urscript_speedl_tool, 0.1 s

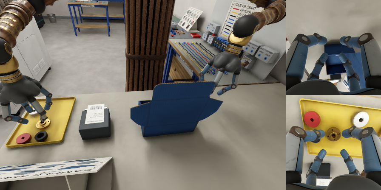R -436 466 398, 0 100 0, 49 0 87, 69, tips 0 -44 179, 45 0 179, 0 45 179, -45 0 179. L 364 392 536, -15 98 -16, 82 4 -57, 55, tips 0 37 179, 37 0 179, 0 -37 179, -37 0 179. Base. Camera 549, 4 64 76, 100 -6 0

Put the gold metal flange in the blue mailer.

speedl(in_tool([0.003, 0.004, 0.157, 0.00, 0.00, 0.00]), a=5) # right
rq_move(174) # right
set_thumb([0.000, -0.029, 0.020]) # right
set_index([0.047, 0.000, 0.029]) # right
set_middle([0.000, 0.050, 0.020]) # right
set_ring([-0.050, 0.000, 0.020]) # right
speedl(in_tool([0.000, 0.000, 0.000, 0.00, 0.00, 0.00]), a=5) # left
rq_move(184) # left
set_thumb([0.000, 0.000, 0.000]) # left
set_index([0.000, 0.000, 0.000]) # left
set_middle([0.000, 0.000, 0.000]) # left
set_ring([0.000, 0.000, 0.000]) # left
set_base([0.000, 0.000, 0.00])
